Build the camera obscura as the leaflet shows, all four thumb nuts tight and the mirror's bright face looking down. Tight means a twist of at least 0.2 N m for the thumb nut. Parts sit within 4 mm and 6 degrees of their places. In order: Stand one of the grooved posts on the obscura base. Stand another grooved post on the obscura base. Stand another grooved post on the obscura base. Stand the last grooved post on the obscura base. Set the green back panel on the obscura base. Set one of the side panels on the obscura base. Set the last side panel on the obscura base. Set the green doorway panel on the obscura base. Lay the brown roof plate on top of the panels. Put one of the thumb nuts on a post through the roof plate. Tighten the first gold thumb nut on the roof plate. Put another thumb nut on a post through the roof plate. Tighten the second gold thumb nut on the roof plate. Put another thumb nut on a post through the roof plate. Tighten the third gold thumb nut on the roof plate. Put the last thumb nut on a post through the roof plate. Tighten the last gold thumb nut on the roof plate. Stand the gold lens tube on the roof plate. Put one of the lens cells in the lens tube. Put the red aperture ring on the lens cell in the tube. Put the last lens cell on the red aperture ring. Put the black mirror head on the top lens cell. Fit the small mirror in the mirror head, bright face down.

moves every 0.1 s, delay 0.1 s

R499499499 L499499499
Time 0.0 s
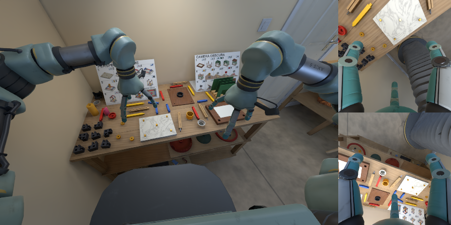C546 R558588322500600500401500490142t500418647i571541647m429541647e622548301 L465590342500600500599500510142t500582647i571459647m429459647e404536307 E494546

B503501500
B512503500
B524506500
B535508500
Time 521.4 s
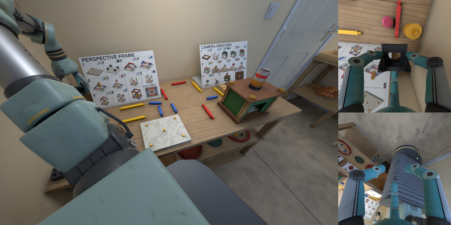C545 R630575199482596522423500436049t500467647i528516647m472516646e591507137 L386585374500600500440500420051t500536646i533481646m477487645e411498315 E550545

B538459495
B541456494
B544453494
B546450494
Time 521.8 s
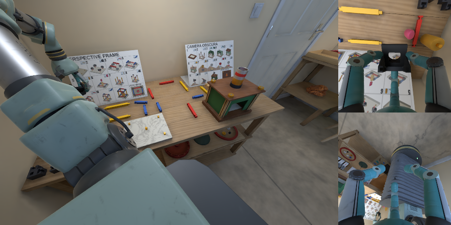C545 R630575200482596522423500436049t500467647i528516647m472516646e590507137 L386585374500600500440500420051t500537646i533481646m477487646e410498315 E550545

B548447494
B550445494
Lm508506496 B552444494
B553443494
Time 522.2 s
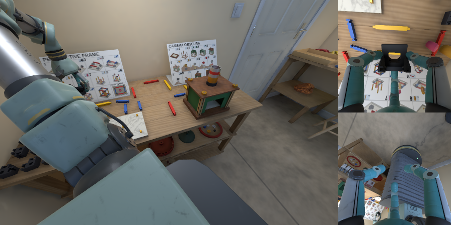C545 R630575200482596522423500436049t500467647i528516647m472516646e593507137 L386585374500600500440500420051t500537646i533481646m477487646e413498315 E550545

B553442493
B553441493
B553441493
B553442493
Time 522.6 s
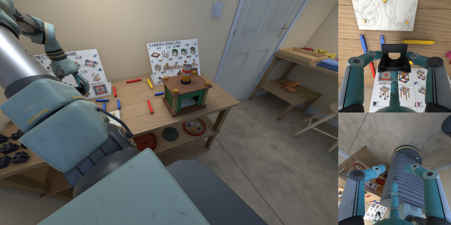C545 R630575200481596522423500436049t500467647i528516647m472516646e589507137 L386585374500600500440500420051t500537646i533481646m477487645e408499316 E550545

Li484515493m507506497 B552444493
B551445494
B549447494
B547449494
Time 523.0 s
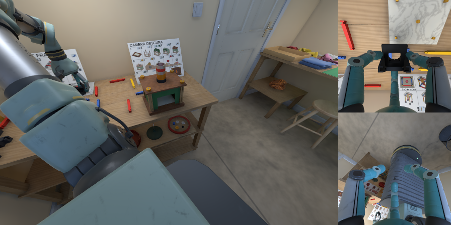C545 R630575200481596522423500436049t500467647i528516647m472516646e589507137 L386585374500600500440500420051t500537646i532482646m477487645e408498315 E550545

B544452494
B541455495
B538459495
B535462496
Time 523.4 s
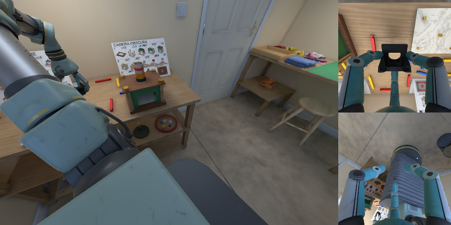C545 R630575200481596522423500436049t500467647i528516647m472516646e589507137 L386584374500600500440500420051t500537646i532482646m477487645e409499315 E550545

B531466496
B527471497
Lm506506498 B522476497
B518480498
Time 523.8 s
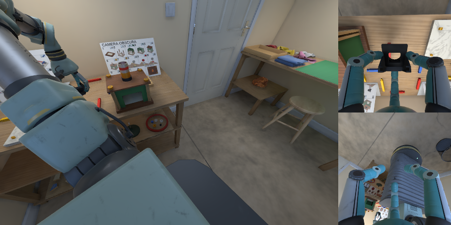C545 R630575200481596522423500436049t500467647i528516647m472516646e590507137 L386584374500600500440500420051t500537646i532482646m477487645e410499315 E550545

B514485498
B510490499
hold
hold
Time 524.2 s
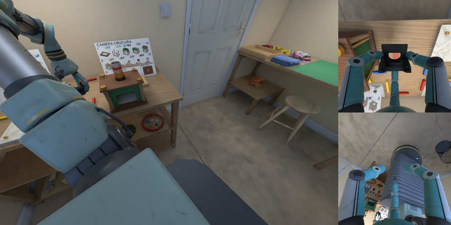C545 R630575200481596522423500436049t500467647i528516647m472516646e592507137 L386584374500600500440500420051t500537646i532482646m476487646e412499315 E550545

hold
hold
hold
hold
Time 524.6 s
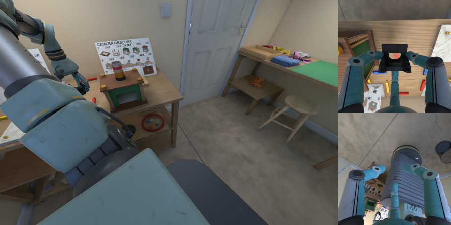C545 R630575200482596522423500436049t500467647i528516647m472516646e593507137 L386585374500600500440500420051t500537646i532482646m476487646e413499315 E550545

hold
hold
hold
L506491504
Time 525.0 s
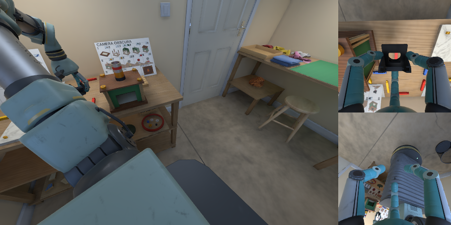C545 R630575200481596522423500436049t500467647i528516647m472516646e592507137 L386585374500600500440500420051t500537646i532482646m476487646e412499315 E550545

L515481509
L524466519501500500500i485516494m506505498
L529455525501500501500
L531445530502500501500
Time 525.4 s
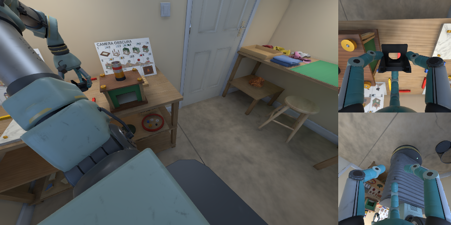C545 R630575200481596522423500436049t500467647i528516647m472516646e593507137 L391579378500600500440500420051t500537646i532482646m476487646e416497316 E550545

L532442532502500501500
L535444534
L539448535502499500500
L544456534502499500500
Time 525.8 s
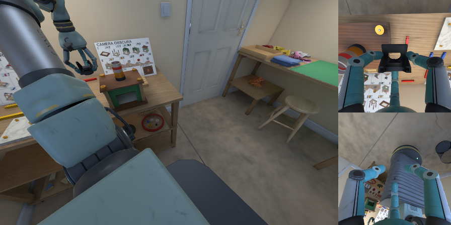C545 R630575200481596522423500436049t500467647i528516647m472516646e592507137 L401561389498600502440500420051t500537646i532482646m476487646e425492322 E550545

L549463533
L554472532502500500500
L556481531
L547495524
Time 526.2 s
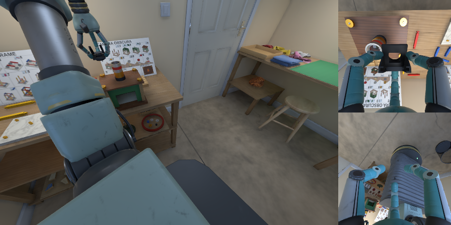C545 R630575200481596522423500436049t500467647i528516647m472516646e592507136 L417549400498600504440502420051t500537646i532482646m476487646e437492330 E550545

L534508515
L518514506
L507514501
L501510499
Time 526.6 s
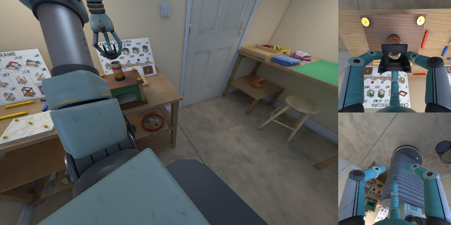C545 R630575199481596522423500436049t500467647i528516647m472516646e592507136 L428551405498600504440502420051t500537646i532482646m476487646e444493334 E550545

L500506499
L500503499
hold
hold
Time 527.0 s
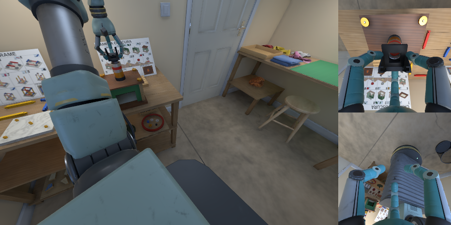C545 R630575199481596522423500436049t500467647i528516647m472516646e592507136 L429554406498600504440502420051t500537646i532482646m476487646e444493334 E550545

hold
L499500499501499501500
L500502499502499501500
L500504499
L500505498501499501500
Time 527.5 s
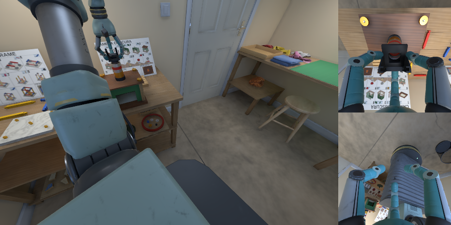C545 R630575199481596522423500436049t500467647i528516647m472516646e592507136 L429555406497600505441503419051t500537646i532482646m476487646e444492334 E550545

L500506499
L500507499
L500506499
hold
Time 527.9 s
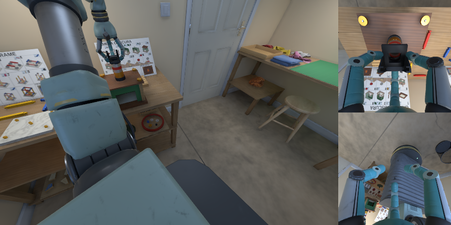C545 R630575199481596522423500436049t500467647i528516647m472516646e592507136 L429557406496600506442502419051t500537646i532482646m476487646e444492333 E550545

hold
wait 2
L499500498
L500502498t501489497i488511496m504503498
L500503498t500496499i496504499m501501499
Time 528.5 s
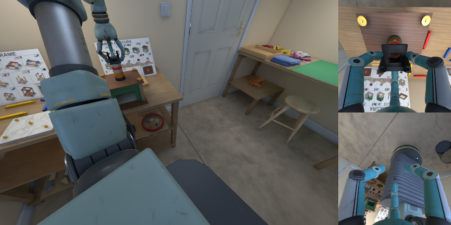C545 R630575199481596522423500436049t500467647i528516647m472516646e592507136 L429558406496600506442502419051t500537646i532482646m476487646e444492333 E550545

Lt500501500i501500500m499500500
Lt500502500i502499500m498499500
Lt500503500i503499500m497498500
Lt500504500i504499500m496498500
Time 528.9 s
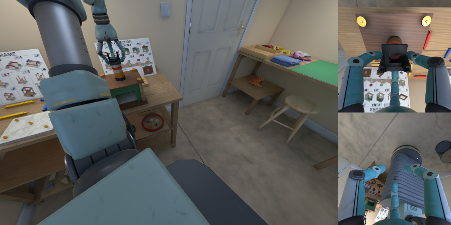C545 R630575199481596522423500436049t500467647i528516647m472516646e592507136 L429559405496600506442502419055t500539646i533480646m475487646e444492333 E550545

Lt500512500i510495500m485490500
Lt500509500i507496500m486491501
L499498499t500504500i504497500
hold
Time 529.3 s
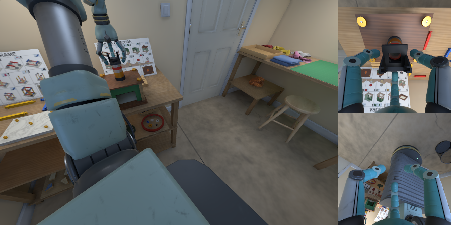C545 R630575199481596522423500436049t500467647i528516647m472516646e592507136 L429559405496600506442502419076t500549646i541477646m464479646e444492333 E550545

L499497499
L499492499m499499500
L499485499
L499474499
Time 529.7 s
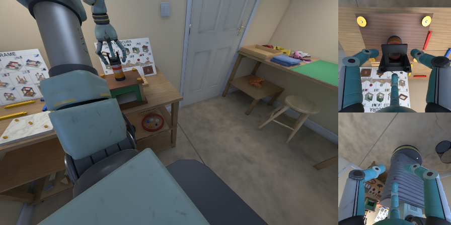C545 R630575199481596522423500436049t500467647i528516647m472516646e592507136 L429559405496600506442502419079t500548646i541476646m459477647e444492333 E550545

L498466498
L499461498
L499460500500501500500t500496500i497502500m504502500
L492462505501504499500t500488500i490506500m510506500
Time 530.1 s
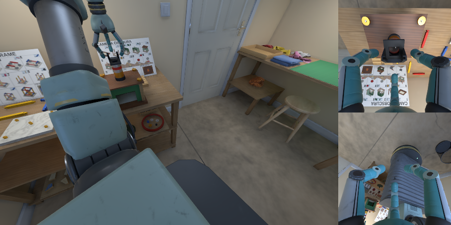C545 R630575199481596522423500436049t500467647i528516647m472516646e592507136 L429549405496600506442503419080t500548646i541476646m459476647e445491333 E550545

L485465512501507499500t500488500i490506500m510506500
L481475513502511498500t500488500i490506500m511506500
L483486512502514498500t500488500i490506500m511506500
L489495507502513498500t500488500i490506500m511506500
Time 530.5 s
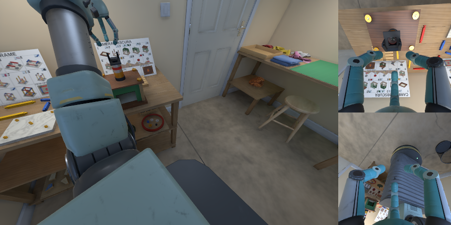C545 R630575199481596522423500436049t500467647i528516647m472516646e592507136 L425538408498600507437504423057t500536647i532481646m469482647e445496339 E550545

Lt500488500i490506500m511506500
Lt500495500i490506500m507504500
L499498499t500495500i496502500m505503500
Lt500496500i496503500m504502500
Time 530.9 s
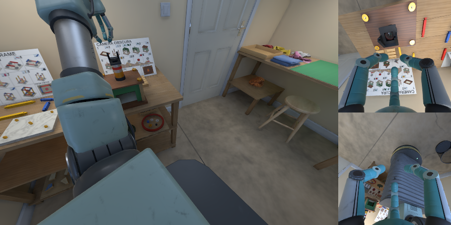C545 R630575199481596522423500436049t500467647i528516647m472516646e592507136 L423537410500600509428506430029t500522647i520488647m481489647e443501341 E550545

Lt500497499i497502499m504503498
Lt500498500i498501500m502501500
L499499498t500497499i496502498m504503498 B500502499
Lt500499500i499500500m500500501 B499511496
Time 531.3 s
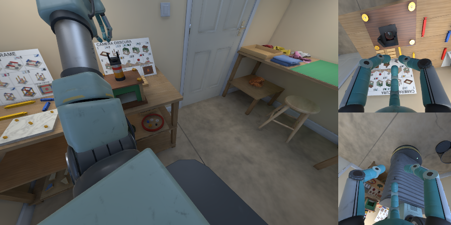C545 R630575199481596522423500436049t500467647i528516647m472516646e592507136 L423537410500600509428506431021t500518646i516491646m485491646e443501342 E550545

B499525491
Lt500501501m498499501 B499540485
B498551481
B498559479
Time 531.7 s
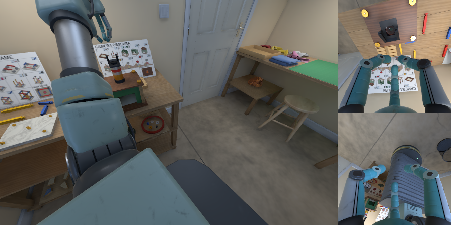C545 R629576200481595523423500436049t500467647i528516647m472516646e591507138 L422536410500600509428506430019t500517646i515491646m485492647e441501344 E550545

B498563478
B498562477
B498556479
B498546482
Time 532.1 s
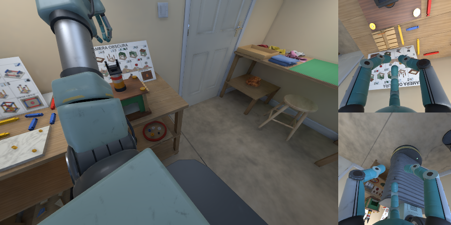C545 R630575199482596522423500436049t500467647i528516647m472516646e590507137 L423537410500600509428506430020t500518647i515491646m484491647e442501344 E550545

L502496496501500500500 B499534487
B499520493
hold
hold
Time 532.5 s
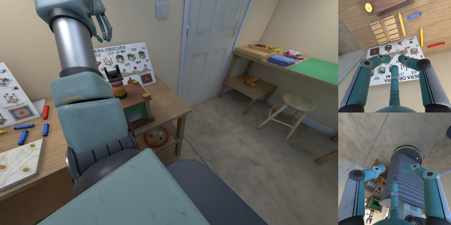C546 R630575199482596522423500436049t500467647i528516647m472516646e593507135 L423537410501600509428506430020t500518647i515491646m484491647e444500339 E550545

hold
L499500499
hold
hold
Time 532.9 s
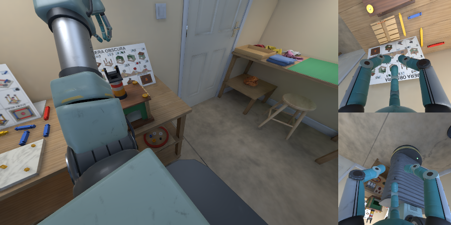C545 R630576199481596522423500436049t500467647i528516647m472516646e592507137 L423536410500600510428507430020t500518647i515491646m484491647e442500342 E550545

hold
hold
hold
L499500502501506499500
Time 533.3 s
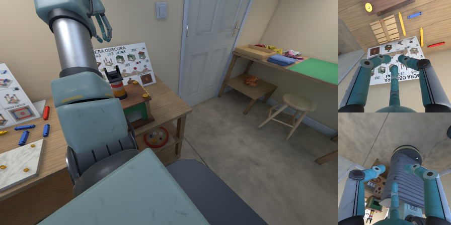C545 R630575199481596522423500436049t500467647i528516647m472516646e592507136 L423537410500600509428507430020t500518647i515491646m484491647e443500341 E550545

L499504506501513498500
L501512508501524496500
L505520508502533495500
L510526506502539495500
